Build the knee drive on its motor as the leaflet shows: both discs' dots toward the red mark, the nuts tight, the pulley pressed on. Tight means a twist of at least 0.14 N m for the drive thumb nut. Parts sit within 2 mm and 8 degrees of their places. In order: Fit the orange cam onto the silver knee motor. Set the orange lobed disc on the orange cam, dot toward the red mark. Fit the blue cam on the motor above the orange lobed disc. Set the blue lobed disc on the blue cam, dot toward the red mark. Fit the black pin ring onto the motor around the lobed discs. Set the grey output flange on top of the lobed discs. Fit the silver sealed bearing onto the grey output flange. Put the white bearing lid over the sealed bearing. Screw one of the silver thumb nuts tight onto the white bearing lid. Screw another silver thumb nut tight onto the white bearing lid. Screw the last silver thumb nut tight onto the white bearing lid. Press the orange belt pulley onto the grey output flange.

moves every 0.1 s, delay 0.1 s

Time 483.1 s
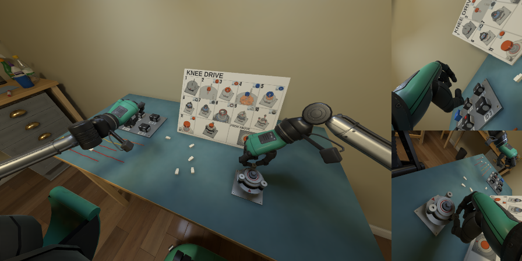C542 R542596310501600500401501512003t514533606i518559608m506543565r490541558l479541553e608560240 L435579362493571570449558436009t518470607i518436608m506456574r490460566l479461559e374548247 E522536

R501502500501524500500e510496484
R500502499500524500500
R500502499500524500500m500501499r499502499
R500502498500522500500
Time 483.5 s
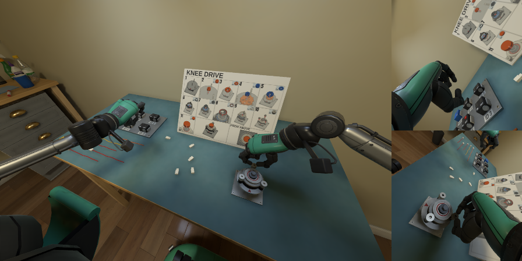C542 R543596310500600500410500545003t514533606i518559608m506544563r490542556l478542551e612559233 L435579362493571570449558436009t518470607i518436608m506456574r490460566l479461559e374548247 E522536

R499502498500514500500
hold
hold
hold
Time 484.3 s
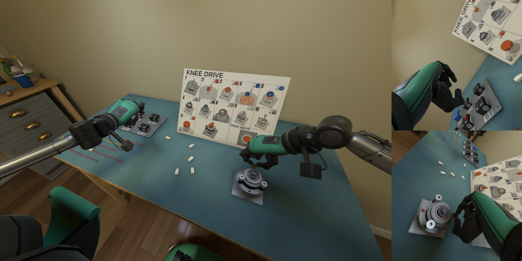C542 R543596310500600501420500560003t513534606i518559608m506545563r490543556l478542551e613559230 L435579362493571570449558436009t518470607i518436608m506456574r490460566l479461559e374547246 E522536

Rt501497501i500502500
R499501498t501496501i500502499
Rt501496501i500502500
Rt501498500i500503500m500500501r500499501l500500501
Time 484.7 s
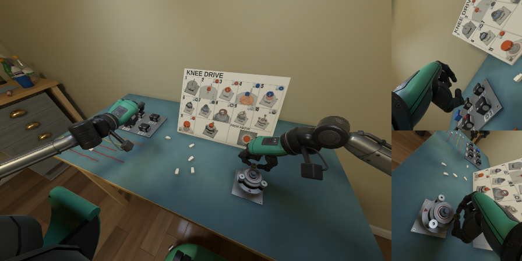C542 R542596309500600500418500557008t513530607i518562608m506545563r490543556l478542551e613559231 L435579362493571570449558436009t518470607i518436608m506456574r490460566l479461559e374547247 E522536

Rt502500500m500499505r500498504l500498504
Rt503501500m500500506r500499503l500499503
R500500500500497500500t504501500i500499500m500499510r500498509l501498508
R500499501500478500500t503501500i500499500m500500506r500499504l501499504
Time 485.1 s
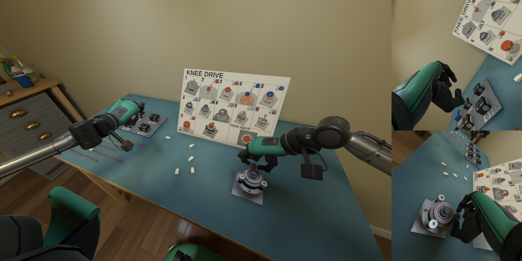C542 R543597309500600500417500556010t515529607i518564608m506544568r490542559l478540554e613559231 L435579362493571570449558436009t518470607i518436608m506456574r490460566l479461559e374547247 E522536

R500499502500458500500m500499505
R499498503500448501500r500500502l500500502
R498498502500450501500t500503500i500497500r500500503
R498499500500468501500t500505500i500495500
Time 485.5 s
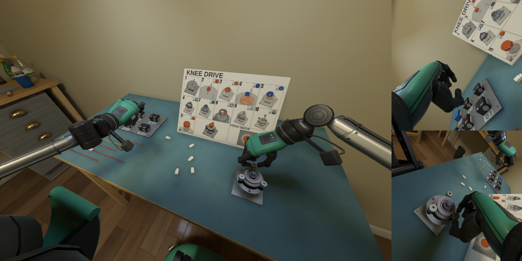C542 R542596310500600500400500501008t518530607i518563608m506543574r490540564l478539559e608560239 L435579362493571570449558436009t518470607i518436608m506456574r490460566l479461559e374547247 E522536

R499499499499488500500i500495500
Rt500499499i501494499l501500500
Rt501502498i501496498
R500500500500500500500t501509495i502491494m500500497r500500497l501500498
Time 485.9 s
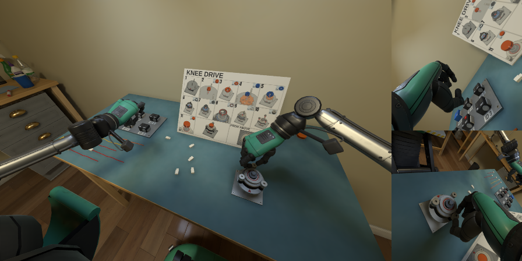C542 R542596310500600500402500482005t517532607i518560609m506543574r490541566l478539560e604560246 L435579362493571570449558436009t518470607i518436608m506456574r490460566l479461559e374547247 E522536

Rt502515492i503487491
Rt502515492i503486491m500500497l501500497
Rt501517491i501484490m500500497r500500497
Ri499484490m500500497l501500497
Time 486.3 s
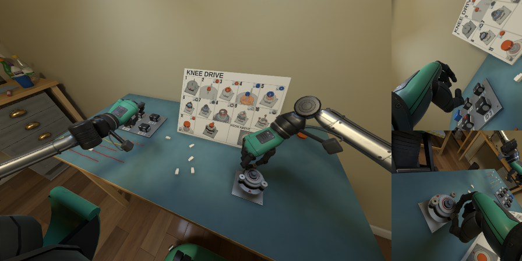C542 R542596310500600499402500482003t518533606i520559608m506543571r490540563l479539557e604560246 L435579362493571570449558436009t518470607i518436608m506456574r490460566l479461559e374547246 E522536

R500500500501502500500m500500497r500500497
R500501499500509500500t502516491m500500497r500500497l500500498
R501501499500518500500m500500497l500500498
R501501500500522499500m500500497r500501497l500500498e512498484
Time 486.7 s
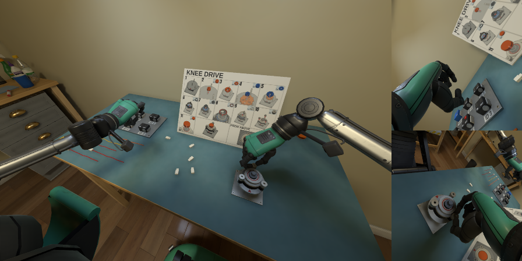C542 R542596310500600500401500487003t517533606i520559608m506543568r490540560l479539555e605560244 L435579362493571570449558436009t518470607i518436608m506456574r490460566l479461559e374547247 E522536

R501501500500523499500
R501501500500524500500t505516491m500501498r500501498l500501498
R501502500500524500500
R501502500500524500500
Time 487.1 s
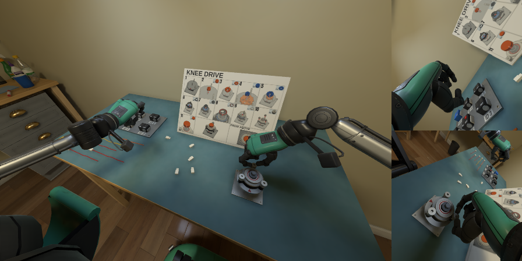C542 R542596310500600500403500524003t514533606i520559609m506544564r490541557l479540552e609560238 L435579362493571570449558436009t518470607i518436608m506456574r490460566l479461559e374547247 E522536

R500502500500524500500t507516491m500501499r500501499l500501499
R500502499500524500500
R500502498500522500500
R500501499500515500500t509516491r499501499l500501500
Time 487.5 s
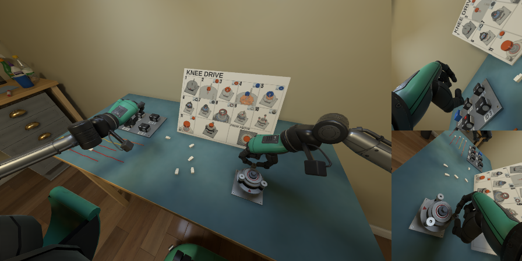C542 R543596310500600500417500555003t513534606i520559608m506545563r490542556l478541551e612559232 L435579362493571570449558436009t518470607i518436608m506456574r490460566l479461559e374547247 E522536

hold
hold
hold
R499502498500497500500t505509496i500491495
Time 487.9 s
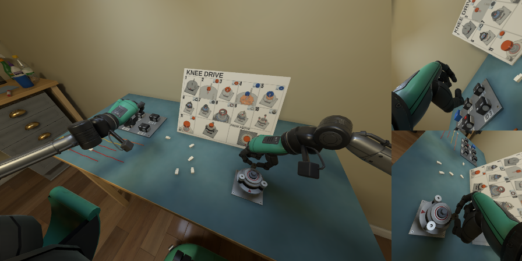C542 R543596310500600500422500562003t513534606i520559608m506545563r489543556l478542551e613559230 L435579362493571570449558436009t518470607i518436608m506456574r490460566l479461559e374547247 E522536

R498503497500495500500t499500500i500499500
R498503497500495500500t500499500i500501500
R499503497499497500500t500498500i500502500
Rt501497501i500503500
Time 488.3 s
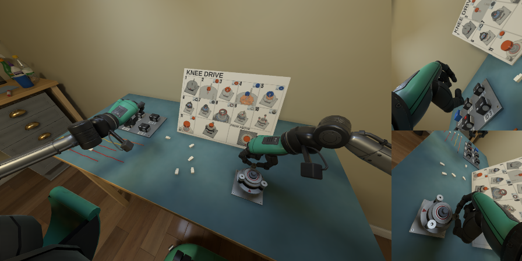C542 R543596310500600501418500558004t511534606i520559609m506545563r489543556l478542551e613559230 L435579362493571570449558436009t518470607i518436608m506456574r490460566l479461559e374547247 E522536

Rt501496501i500503500
Rt500496501i500503500
Rt501498500i499503500m500499502r500499502l500499501
Rt503500499m500499506r500499504l501498503
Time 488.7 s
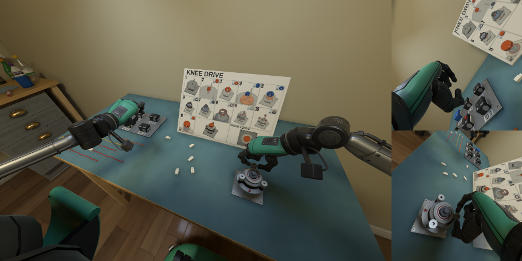C542 R543597309500600500418500557011t512529607i520563609m506545563r489543556l478542551e613559231 L435579362493571570449558436009t518470607i518436608m506456574r490460566l479461559e374547247 E522536

Rt504501499i498501499l501498506
R500499500500496500500t504501499i498499499m500499509r500499509l501498508
R499499501500478500500t503501500m500500506r500499504l500499503
R499498502500458500500l500500502
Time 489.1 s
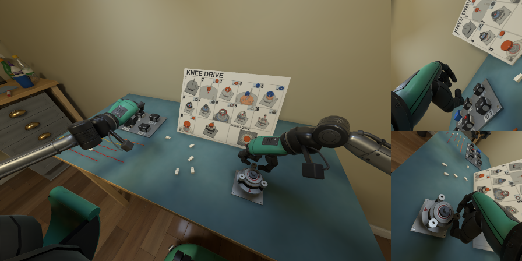C542 R543596309500600500415500552010t516529606i518564608m506543571r490541563l478539558e613559231 L435579362493571570449558436009t518470607i518436608m506456574r490460566l479461559e374547247 E522536

R499497502500448501500m500500502r500500502l501500501e482498535
R498497502500450501500t500502500i500497500m500500501
R498499501500468501500t500505500i501495500
R499499499500488500500
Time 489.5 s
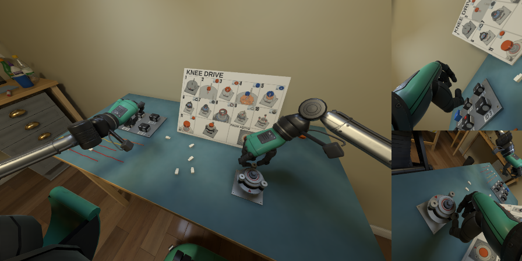C542 R542596310500600500401500486007t518531606i518563608m506543574r490541566l479539559e606559243 L435579362493571570449558436009t518470607i518436608m506456574r490460566l479461559e374547246 E522536

Rt500499500i501495500
Rt500501499i500498499
Rt501507496i501492496m500500498r500500498l500500498
Rt502514493i502488492m500500497r500500497l500500497
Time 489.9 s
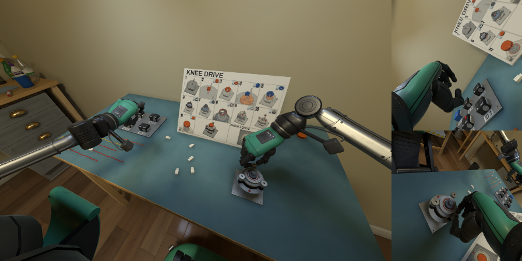C542 R542596310500600500402500482005t517532607i518559608m506543574r490541566l479539560e605559246 L435578362493571570449558436009t518470607i518436608m506456574r490460566l479461559e374547247 E522536

Rt502515492i503486492m500500497l501500497
R500500500t502516492i503485491m500500497r500500497l501501497
Rt502517491m500500497r500500497
R500500500500501500500m500500497l500500498
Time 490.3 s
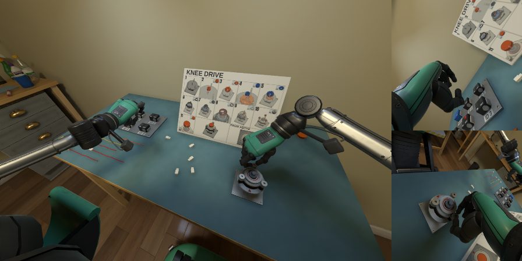C542 R542596310500600500402500482004t518533606i518559608m506544570r490541562l479540556e604559246 L435578362493571570449558436009t518470607i518436608m506456574r490460566l479461559e374547247 E522536

R500501500500509500500m500500497r500500497l500500498
R501501499500518500500
R501501499500523500500m500500497r500501497l500501498
R501501500500524500500
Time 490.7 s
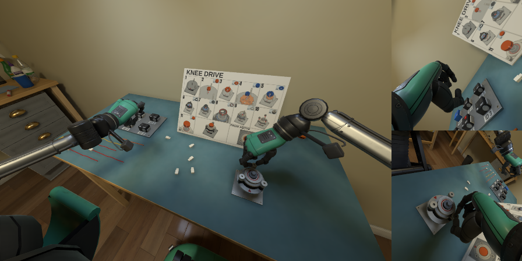C542 R542595310500600500400500495003t517533606i520559608m506544567r490540559l479540554e606559243 L435578362493571570449558436009t518470607i518436608m506456574r490460566l479461559e374547247 E522536

R501501500500524500500i502484490m500500497r500501498l500501498
R500502500500524500500
R500502501500524499500e509495486
R500502500500524500500t507516491m500501499r500501499l500501499
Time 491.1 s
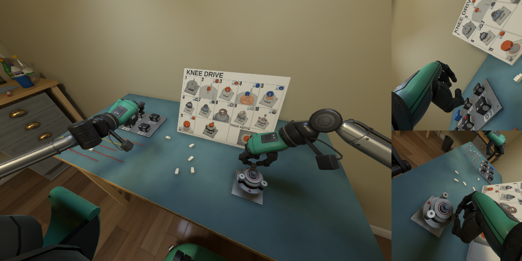C542 R542595310500600500406500533003t514533606i518559608m506544564r490541557l478541552e610559236 L435578362493571570449558436009t518470607i518436608m506456574r490460566l479461559e374547247 E522536

R500502499500524500500
R500502499500522500500
R500502499500514500500
R499502498500506500500
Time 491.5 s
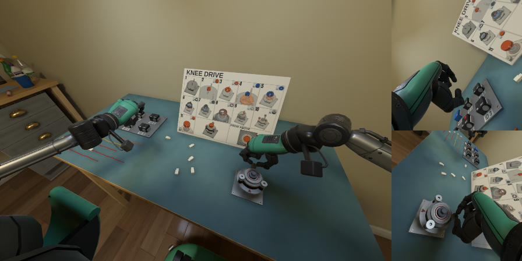C542 R543595310500600500419500558003t513533607i518558607m506545563r490542556l478542551e613558231 L435579362493571570449558436009t518470607i518436608m506456574r490460566l479461559e374547247 E522536

R499502498
Rt509516491i503486492r500501499
R499502498500500500500t507513493i502489494
R499502497500497500500t503504498i501496498r499500500
R498503496500495500500t500499500i500501500r500499501
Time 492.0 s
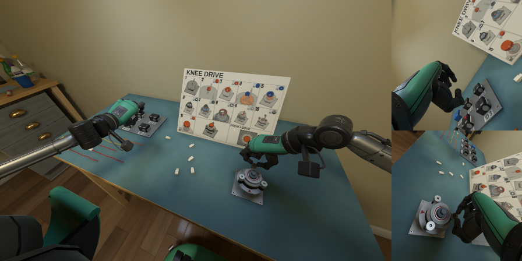C542 R543595310500600500422500562003t513534607i518558607m506545563r490543556l478542551e613558230 L435579362493571570449558436009t518470607i518436608m506456574r490460566l479461559e374547247 E522536

R498503496500495500500t500498500i500501500
Rt500497500i500502500
R499502498500498500500t500497501i500502500
Rt500496501i500503500
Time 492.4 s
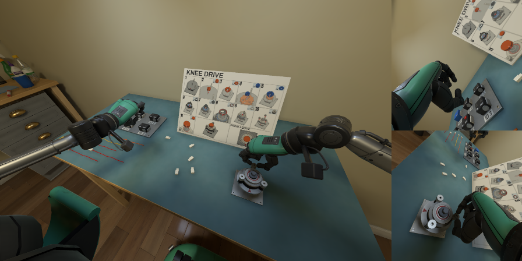C542 R543596309500600500418500557006t513532606i518560608m506545563r490542556l478542551e613558230 L435579362493571570449558436009t518470607i518436608m506456574r490460566l479461559e374547247 E522536

Rt500497500
Rt502500499m500499503r500499502l500499502
Rt503501499i499501500m500500506l500499503
R500499500t504501500m500500506r500499506l501498506
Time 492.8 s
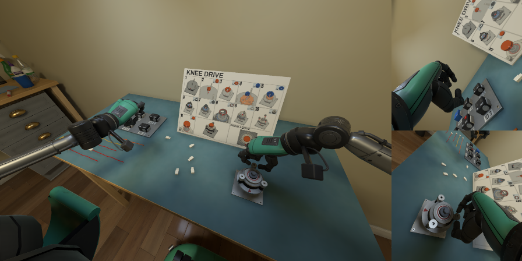C542 R542596309500600500417500556010t513528607i518563608m506544564r490542557l478542551e613558230 L435579362493571570449558436009t518470607i518436608m506456574r490460566l479461559e374547247 E522536

R500499500500497500500t503500500m500500508r500499508l501498507
R500499501499479500500t502501500r500499504l501499503
R500498502499458500500m500499504r500500502l500500502
R499498502500448501500m500500502r500500502l500500502
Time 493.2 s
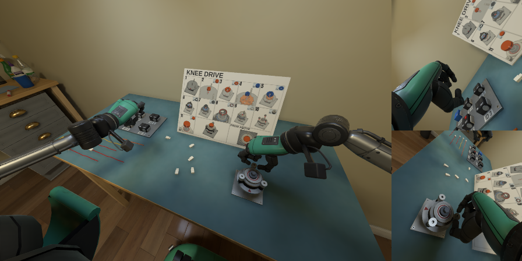C542 R543596309500600500411500546009t517529606i518564608m506544573r490540564l479539558e612558233 L435578362493571570449558436009t518470607i518436608m506456574r490460566l479461559e374547247 E522536

R498498501500450501500t500502500i500497500
R498498500500468501500t500505500i500495500
R499499500500487500500
Rt501500500i500495500
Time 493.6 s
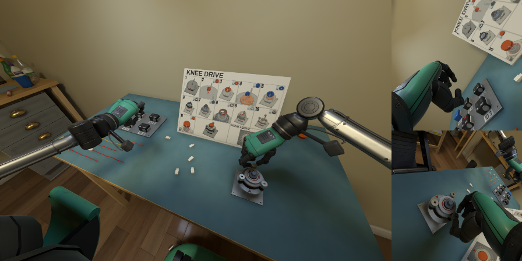C542 R542596310500600500401500484006t517532606i518562608m506543574r490540566l478539560e605559245 L435579362493571570449558436009t518470607i518436608m506456574r490460566l479461559e374547246 E522536

R500500499t500500499i500498499
Rt501507496i502492495m500500497r500500498l500500498
Rt502514493i503487492r500500497l501500497
Rt502514493i503487492m500500497
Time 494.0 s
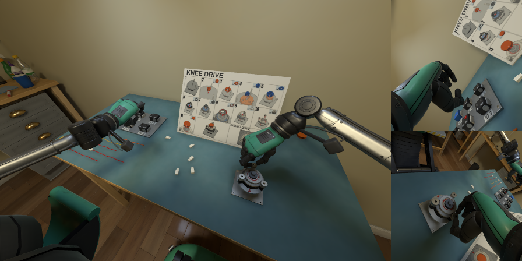C542 R542596310500600500402500482005t517532606i518559608m506544574r490540566l478539560e604559246 L435579362493571570449558436009t518470607i518436608m506456574r490460566l479461559e374547247 E522536

Rt501515492i502485491m500500497r500500497l501501497
Rt501516492i500484491m500500497r500500497
R501500498500501500500m500500497l500500498
R501501500500510500500m500500497r500500497l500500498
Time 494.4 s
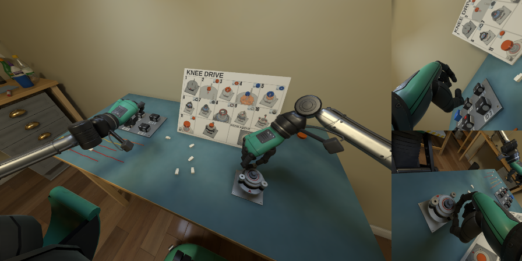C542 R542595310500600500402500482004t518533606i522559608m507544570r490540563l479540556e604559245 L435579362493571570449558436009t518470607i518436608m506456574r490460566l479461559e374547247 E522536

R501501501500519500500e510498487
R501502501500523500500t504516491m500500497r500500497l500501498
R501502501500524500500
R501502501500524500500t506516491m500500497r500501498l500501498
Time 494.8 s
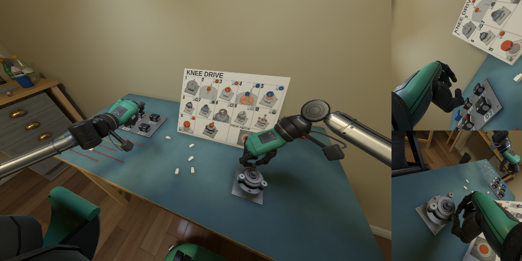C542 R542595310500600500400500503003t515533607i518559608m507544566r491540559l479540554e608559241 L435579362493571570449558436009t518470607i518436608m506456574r490460566l479461559e374547247 E522536

R501502501500524500500
R501502500500524500500
R501502499500524499500i503485491m500501499r499501499l500501499
R501502498500524499500
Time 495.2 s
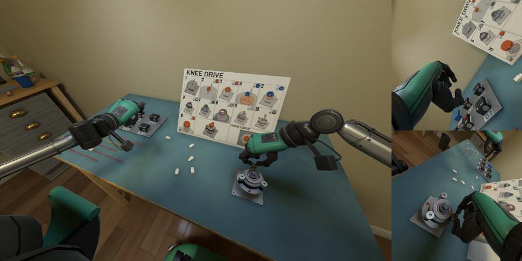C542 R543595310500600500407500537003t514533607i518559608m507544564r491541557l479541552e611558235 L435579362493571570449558436009t518470607i518436608m506456574r490460566l479461559e374547247 E522536

R500502498500522500500
R500502498500515501500t508517490r500502499e504497493
hold
hold
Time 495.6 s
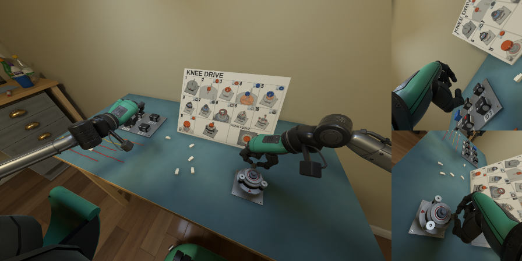C542 R543595310500600500420500560003t513533607i519558607m507545563r490541556l478542551e614557230 L435579362493571570449558436009t518470607i518436608m506456574r490460566l479461559e374547247 E522536

hold
R499503497500497500500t505509496i501493497
R499504497500495500500t500501500i500499500
R499504496499495499500t500499500i500501500
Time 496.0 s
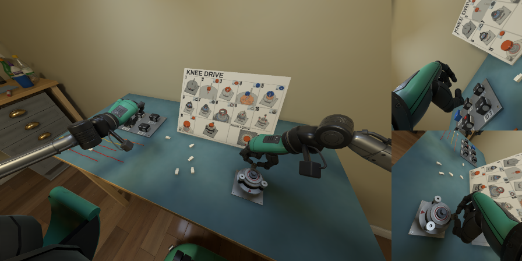C542 R543595310500600500421499562003t512534607i519558607m507545563r490543556l478542551e614557230 L435578362493571570449558436009t518470607i518436608m506456574r490460566l479461559e374547246 E522536

R499504496499497499500t500498500i500502500
Rt500496501i500502500
Rt501496501i500503500
Rt500496500
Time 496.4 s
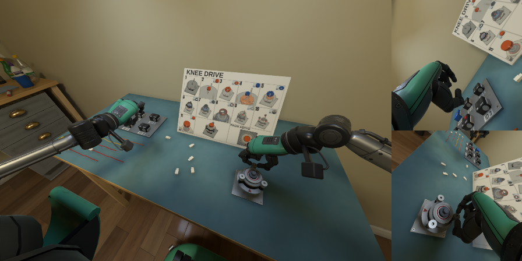C542 R543596309500600500418501557006t512532607i519561607m507545563r490543556l478542551e614557231 L435578362493571570449558436009t518470607i518436608m506456574r490460566l479461559e374547247 E522536

Rt500499499
Rt502500499i499501500m500499504r500498504l501498502
Rt503501500i499501500m500499507l500499503
R500500501500496500500t505501500m500499511r500498510l501497508
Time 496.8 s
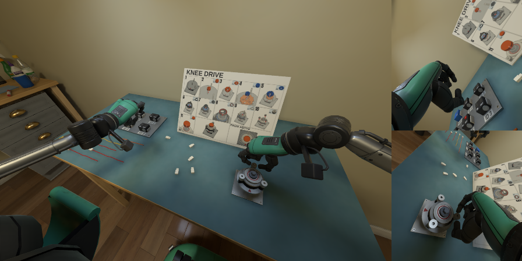C542 R543596309500600500418500557010t512529606i519563607m507544564r490543556l478542551e614557231 L435578362493571570449558436009t518470607i518436608m506456574r490460566l479461559e374547247 E522536

R500501502500477500500t504501500m500500506r500499505l500499504
R499500502500456501500m500500505
R498499502500446501500r500500502l500500502
R498498501500448501500t500503500i500498500
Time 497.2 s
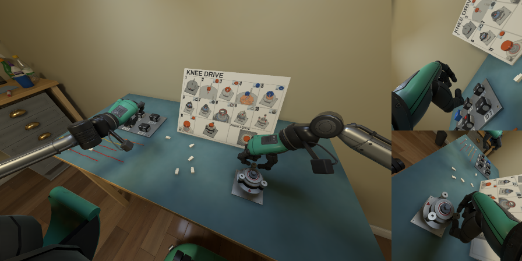C542 R543596310501600500404501528009t517530606i518564607m507543573r490540564l478539557e611558236 L435578362493571570449558436009t518470607i518436608m506456574r490460566l479461559e374547247 E522536

R498498500499466501500t500505500i500496500
hold
Rt500499500i501495501
Ri500499500
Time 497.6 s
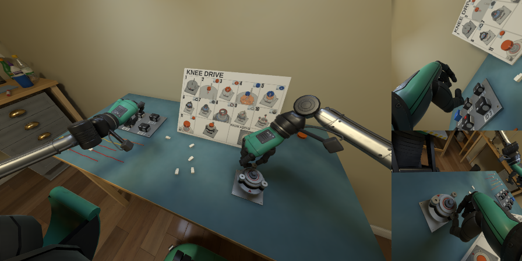C542 R542596310499600500402499479005t518532607i518561608m507543575r490540566l479539559e604559246 L435579362493571570449558436009t518470607i518436608m506456574r490460566l479461559e374547246 E522536

Rt501506496i501493496m500500498r500500499l500500499
Rt502515492i503487491m500500497r500500497l501500497
Rt503521488i504483488m500500497
Rt502519489i503483489m500500497r500500497
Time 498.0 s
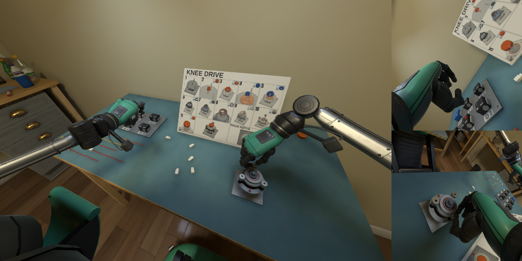C542 R542596310500600500402500479004t518533606i519559607m507543573r490540565l479539558e604559246 L435578362493571570449558436009t518470607i518436608m506456574r490460566l479461559e374547247 E522536

Rt502520489i501481488m500500497r500500497l501500497
R500500500501501500500m500500497
R500501500500510500500m500500497r500500497
R501502500500519499500m500500497r500500497l500500498e511498486
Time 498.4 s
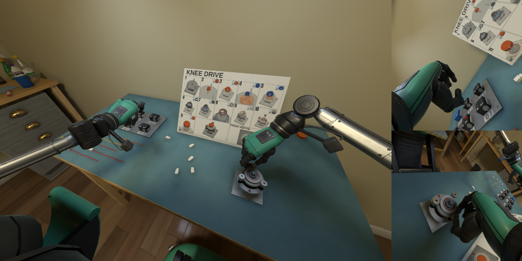C542 R542596310500600500402500479003t517533606i519559608m507543569r490540561l480539555e604559246 L435578362493571570449558436009t518470607i518436608m506456574r490460566l479461559e374547247 E522536

R501502500500524500500
R501502500500525500500t505520488m500500497r500501497l500501498
R501503501500526500500
R501503501500526500500
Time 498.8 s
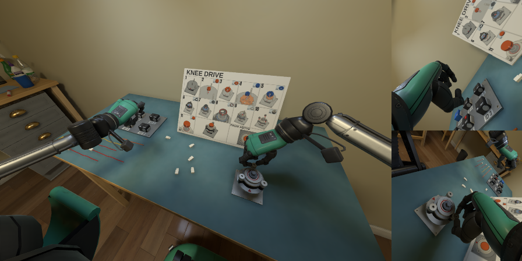C542 R542596310500600500400500510003t514533606i519559608m507543566r491540558l479539553e609558240 L435578362493571570449558437009t518470607i518436608m506456574r490460566l479461559e374547247 E522536

R500503500500525500500m500501498r499501499l500501499
R500503499500525500500
R500503499500526500500
R500503499500524500500t509520488m500501499r500501499l500501500
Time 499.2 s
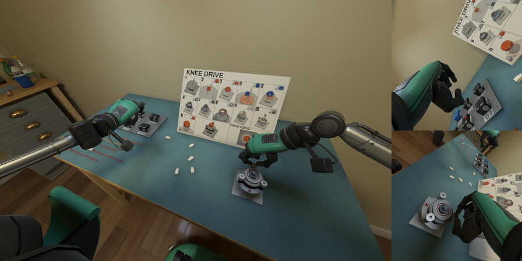C542 R543596310500600500410500544003t513534606i519559608m507544563r490541557l479541551e612558233 L435578362493571570449558436009t518470607i518436608m506456574r490460566l479461559e374547247 E522536

R500503499500515500500
hold
R499502498499502500500
hold
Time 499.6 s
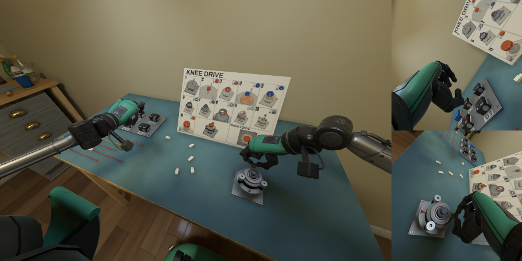C542 R543596310500600501422500563003t513534606i519558608m507545563r490542556l478542551e614557230 L435578362493571570449558436009t518470607i518436608m506456574r490460566l479461559e374547247 E522536

hold
R497503496500497500500t508515492i503486492r500501500
R497504495500494500500t503505498i501495498r500501500e500498500
R497504495499495500500t500499500i501500500r500499500
